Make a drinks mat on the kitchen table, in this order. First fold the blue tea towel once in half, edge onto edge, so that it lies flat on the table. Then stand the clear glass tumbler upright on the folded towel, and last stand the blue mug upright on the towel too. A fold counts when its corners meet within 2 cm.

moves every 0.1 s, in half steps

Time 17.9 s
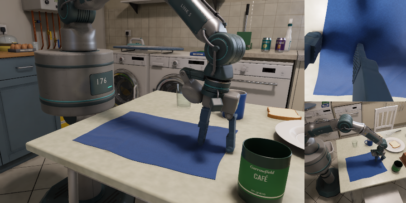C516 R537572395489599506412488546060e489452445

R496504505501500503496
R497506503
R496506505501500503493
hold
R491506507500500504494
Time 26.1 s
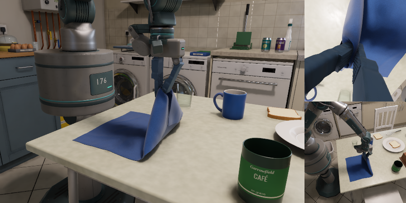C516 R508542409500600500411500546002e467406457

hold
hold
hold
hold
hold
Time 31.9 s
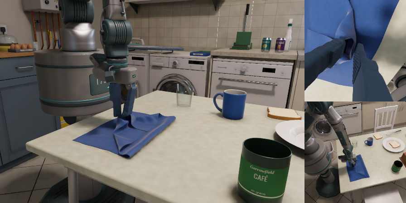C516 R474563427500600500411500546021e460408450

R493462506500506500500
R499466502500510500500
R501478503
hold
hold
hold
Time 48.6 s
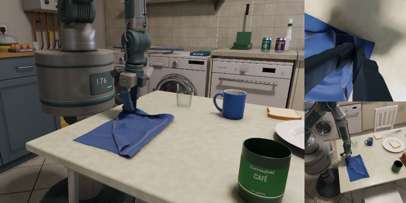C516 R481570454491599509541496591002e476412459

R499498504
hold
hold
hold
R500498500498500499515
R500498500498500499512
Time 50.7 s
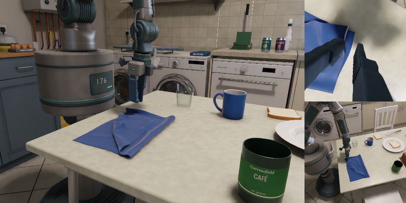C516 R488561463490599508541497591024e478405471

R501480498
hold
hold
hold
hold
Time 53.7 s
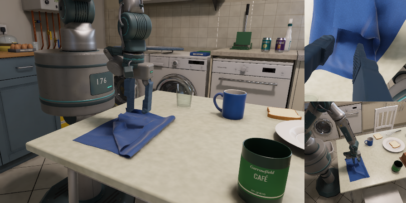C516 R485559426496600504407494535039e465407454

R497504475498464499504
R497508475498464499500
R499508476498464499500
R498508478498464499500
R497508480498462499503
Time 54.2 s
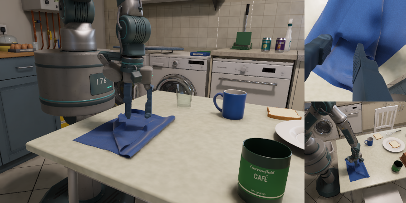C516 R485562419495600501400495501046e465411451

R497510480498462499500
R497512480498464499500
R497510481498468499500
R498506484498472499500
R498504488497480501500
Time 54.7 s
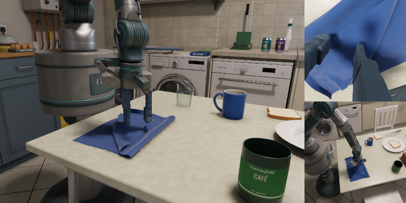C516 R484565413496600499405496470046e464414447

R498502493497486501500
R499500497
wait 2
R499496502
hold
R499500502
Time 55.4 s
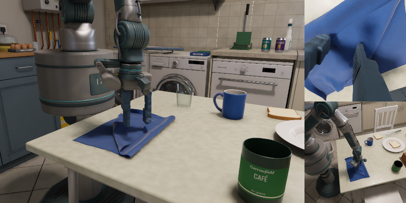C516 R484566412495600498406495466046e465415447

R501504503501500498500
R499510502
R499514502
R499516502499500497500
R499514502
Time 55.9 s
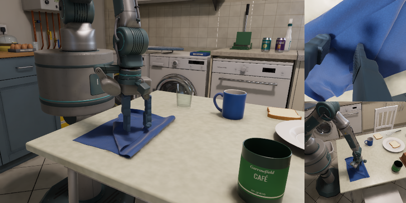C516 R484570412497600498406497466046e465417445

R499512504501500498500
R499510502
R499506502
R499502502
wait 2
R500500504
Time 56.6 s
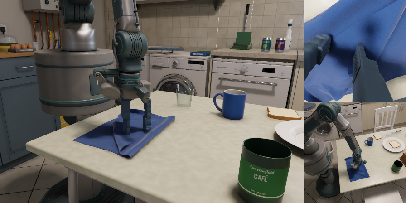C516 R484572412497600499406497466046e466420443

R499500504501500498500
R499500502501500498497
hold
hold
R499500502500500500496
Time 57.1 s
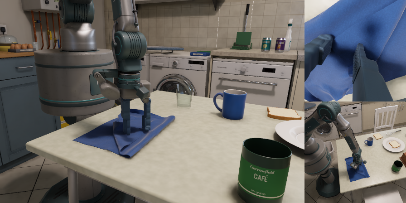C516 R484572412498600499406498466043e465420443

R499500502500500500493
hold
R499500502500500500496
hold
R499502504497500501497
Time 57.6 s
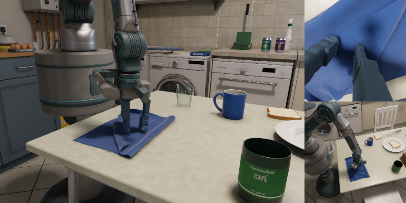C516 R484572412498600500406498466032e465420443

hold
hold
hold
R499498502
hold
hold
hold
R499498502
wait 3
R499498502500500500517
hold
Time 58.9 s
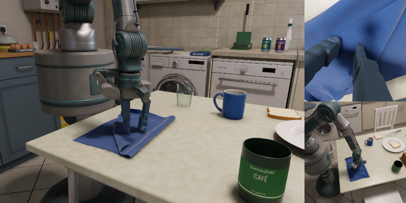C516 R484572412498600499406497466029e466419443

hold
hold
hold
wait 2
R499500504499500502500
hold
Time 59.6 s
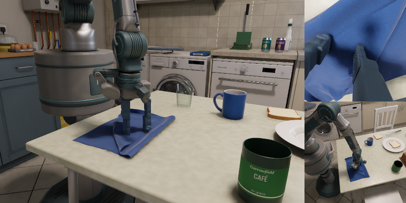C516 R484572412497600499406497466046e466420443

R499500504499500504500
hold
hold
R499500502500500500497
hold
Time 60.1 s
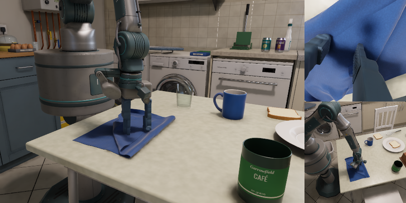C516 R484572412496600498406495466045e466420444

hold
R499500504500500500496
hold
R501502503500500500497
hold
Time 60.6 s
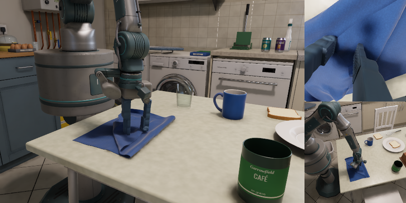C516 R484572412495600498406495466037e466420444

R501500503500500500496
hold
R499502502500500500497
R499500502499500502500
hold
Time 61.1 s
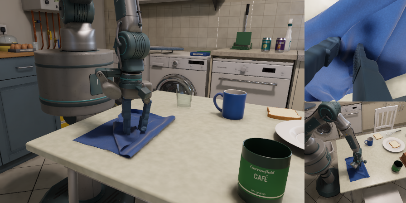C516 R484572412495600498406494466030e467420444

hold
hold
R499500502499500502497
hold
R499500502497500501496
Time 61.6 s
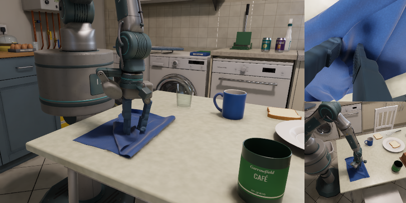C516 R484572412494600498406493466027e467420444

R499500502497498503493
R499502502498498506500
R499502502498500506496
R499502502498502506500
R499502502497500507497
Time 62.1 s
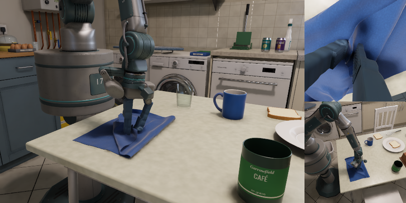C516 R484572412490599496407489466016e469420445

hold
R501502503499500504496
R499502502499500504500
hold
hold
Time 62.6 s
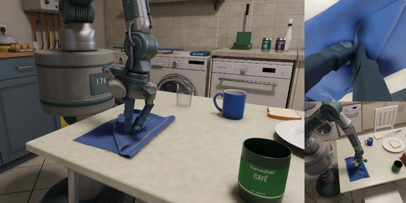C516 R484572412486599495407485466007e471421446

hold
R499502502500500500493
hold
hold
hold
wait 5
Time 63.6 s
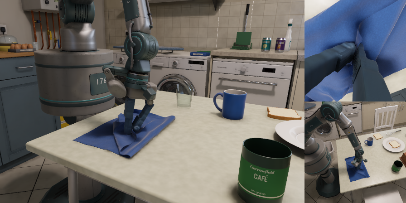C516 R484572412485599495407485466003e471421446

R497492501
R497482501
R491470501
R486462499500502500500
R480462496501504498500
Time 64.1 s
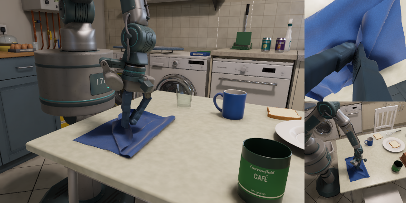C516 R482566411486599495407485467003e468417447

R474468494
R468474494501502498500
R466478493501502498500
R464482492501502498500
R463486490501502498500
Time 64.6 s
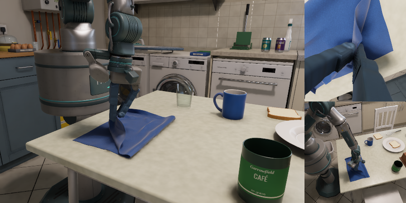C516 R473560409488599496406487469003e460411447

R461490489
R461494489498502499500
R459500488499504497500
R459504490
R461510491
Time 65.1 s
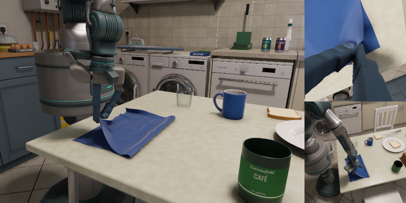C516 R462561405490599496405489471003e453410444

R465514491500502500500
R467516491501502498500
R469520492
R474522494
R484522498
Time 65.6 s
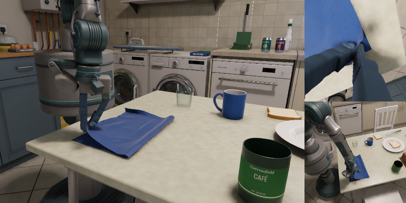C516 R455567403491600497405490471003e448414439

R489518500
R494512500
R497504501
R499500502
hold
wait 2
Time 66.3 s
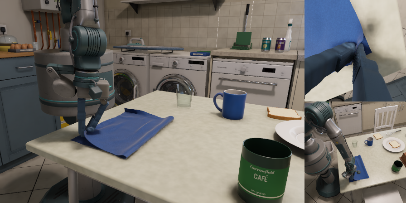C516 R454569402490599497405490471003e447416437

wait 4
R499498504500500500514
R499498504500500500508
hold
hold
hold
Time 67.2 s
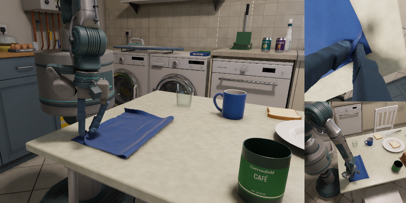C516 R453569402490599497405490471011e447416437

hold
R499498502500500500508
R494498500
R488500497500502500516
R483500495
R478502496498502499506
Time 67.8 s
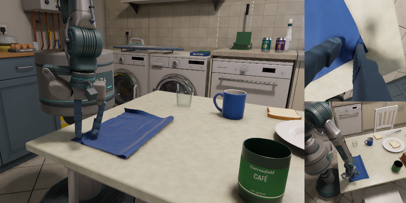C516 R451570401490600497404490472030e446417436

R476502495498504499500
R474502496500504500500
R471500493500504500500
R469500492500504500500
R468500494500504500500
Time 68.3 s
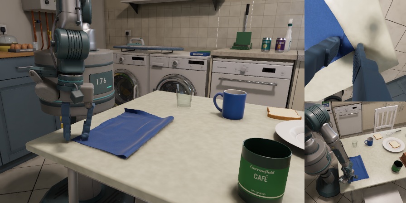C516 R443571399491600498403491476030e441418433

R468498494500506500500
R471498493
R471498493497504501500
R474494494497504501500
R479488494500504500500
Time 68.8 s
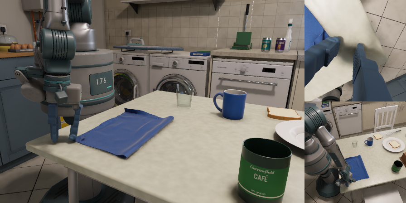C516 R435571397491600498402490480030e435418432

R486478497
R494468500
R501460503
R509460506
R509474506
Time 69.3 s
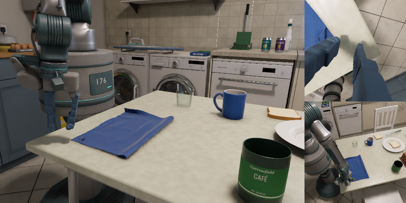C516 R435562397491600498402490481030e433412436

R503490503
hold
hold
R510496506500502500496
R522496509501506498490
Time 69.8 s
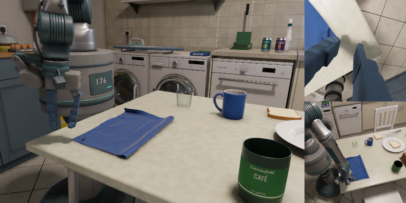C516 R437562397491600498402491482027e434411437

R536498512500508496500
R543500517500510496495
R547502518500512496500
R546504514500512494500
R546506514500508494500
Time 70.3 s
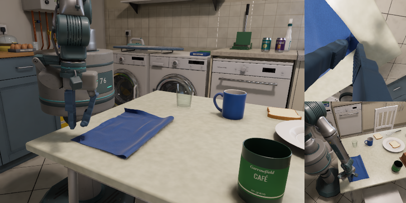C516 R449563400495600499400495492016e441411438

R544508515500508494497
R545512516500508494500
R544516513501506492500
R531520510
R515522506
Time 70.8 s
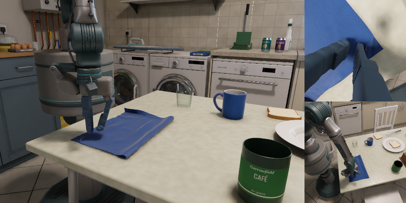C516 R459568403499600500400499497013e447415438

R507520505
R503516503
R499508502
R499500502
hold
hold
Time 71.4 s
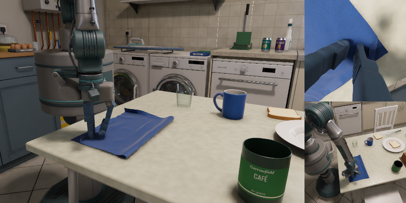C516 R460571404500600500400500496013e448418436

R497498501
R494496500
R490496498
R486496499
R486498499
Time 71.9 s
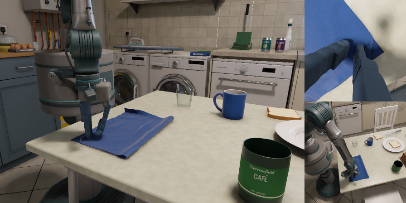C516 R458571403500600500400500496013e447418435

R486498499
R486498499
R486496499
R487496499
R489496500
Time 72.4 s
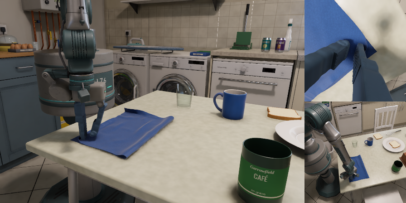C516 R454571402500600500400500496013e444418434

hold
R497498501
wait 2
R496496500
R492498499
R488498497
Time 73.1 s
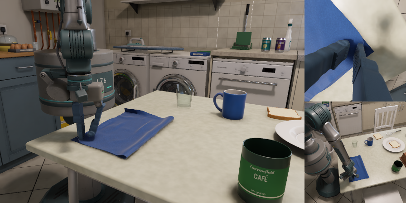C516 R453571401500600500400500496013e443418434

R488500497
R487498499
R487498499
R487496499
R488496497
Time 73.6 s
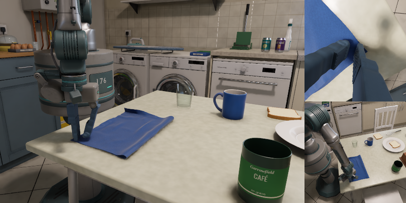C516 R450572400500600500400500496013e441418433

R486496497
R486498497
R487496499
R489492500
R494488500
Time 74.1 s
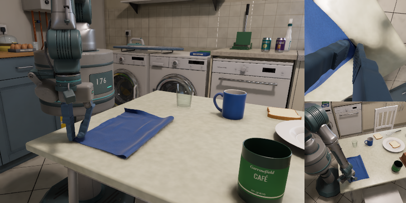C516 R446571399500600500400500496013e438418433

R497484501
hold
hold
hold
hold
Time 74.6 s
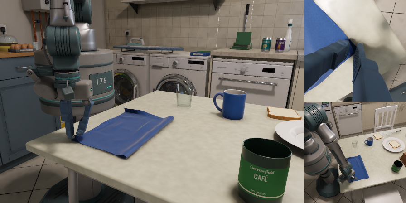C516 R446569399500600500400500496013e438416434

R504484517499506504500
R513474533499512508503
R524472553501516509500
R532478566506520507504
R537482577507524503500
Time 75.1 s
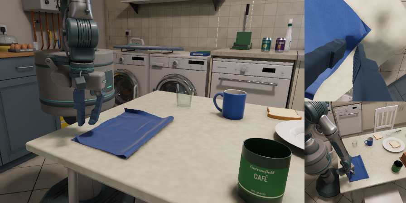C516 R452564411494600502401494511019e444411440

R541488583511526500500
R541492583509524499500
R539496582506524500504
R541500583503526503500
R541506581498526506500
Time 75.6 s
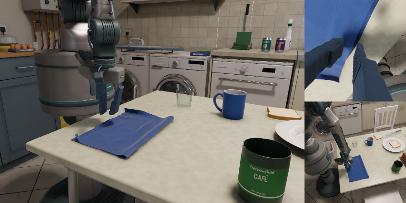C516 R463563433493599508406491534023e454407448

R542512579495526507500
R539516576495524507500
R535520565496518505500
R527522551499512504503
R518524537
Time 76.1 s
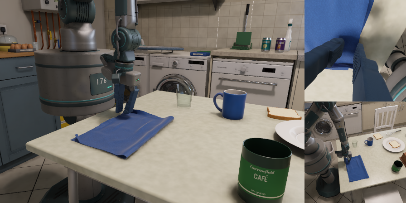C516 R473569450488599506414487549023e471410456

R509522525501502498500
R503514514501502498500
hold
hold
hold
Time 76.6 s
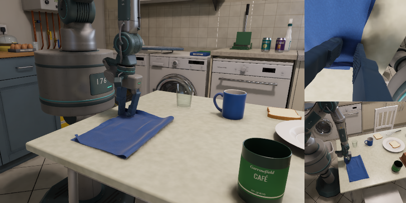C516 R474572452489599506414487550026e474413456

R499498502
hold
hold
R500498504
R503496510
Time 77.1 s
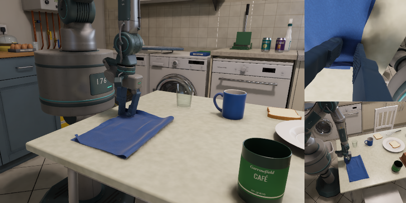C516 R474572453489599506414487550026e474413456

R506496513
R507498516
R508498514
R508498514
R510498513
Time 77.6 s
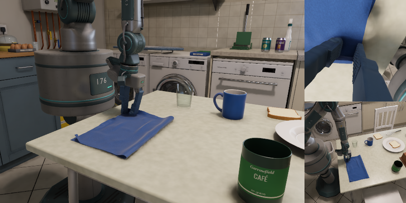C516 R477571456489599506414487550026e476413459

R510498513
R510498513
R510498513
R509498510
R505498509
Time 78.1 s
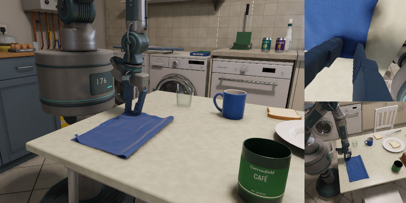C516 R480571459489599506414487550026e479413461

R502498505
hold
R499498502
hold
hold
R499502502
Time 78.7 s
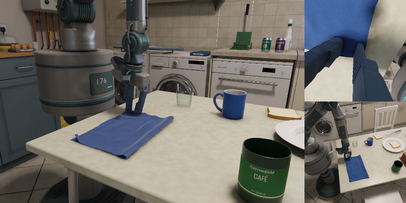C516 R480571459489599506414488550026e479413462

R497508501
R497508501
R499506502
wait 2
R499502502
hold
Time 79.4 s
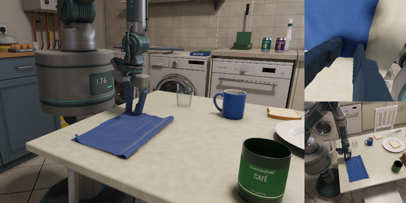C516 R480572459489599506414487550026e480414461

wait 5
R499484502
R499468502
R500462500
R501464496
R506464491
